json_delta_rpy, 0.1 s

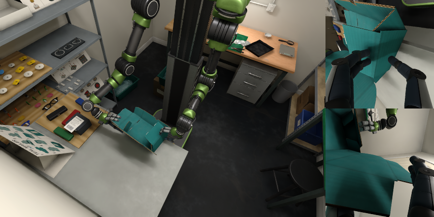R 542 -137 991, -7 100 2, 0 -2 100, 126, tips 0 -77 145, 12 74 147, -12 74 147. L 411 120 884, 15 -69 -70, 5 72 -70, 39, tips 0 28 145, 12 -30 146, -12 -27 147. Base. Camera 959 331 1979, -55 -24 -80, -48 88 6

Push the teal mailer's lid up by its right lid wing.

{"left": {"grip": 0.32}}
